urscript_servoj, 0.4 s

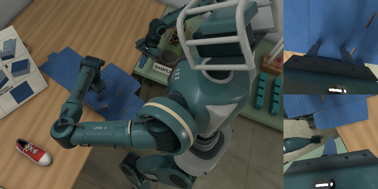R joints 83 56 -102 122 87 -57 -27, 363 -136 860, -1 37 -93, 100 1 0, 0. L joints 64 33 -80 100 68 -89 -25, 440 119 817, 0 0 -100, -100 -1 0, 65. Torso joints 375. Base. Camera -32 585 1838, 25 -50 -83, -78 -61 13
servoj([1.4550, 0.9811, -1.7846, 2.1336, 1.5225, -0.9993, -0.4695]) # right
rq_move(255) # right
servoj([1.1216, 0.5785, -1.3938, 1.7378, 1.1912, -1.5588, -0.4327]) # left
rq_move(104) # left
set_torso([0.375])
set_base([0.000, 0.000, 0.0000])

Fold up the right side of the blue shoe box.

servoj([1.4548, 0.9804, -1.7846, 2.1325, 1.5230, -0.9993, -0.4702]) # right
servoj([1.1148, 0.5748, -1.3960, 1.7248, 1.1847, -1.5504, -0.4318]) # left
set_base([0.000, 0.000, -0.0002])
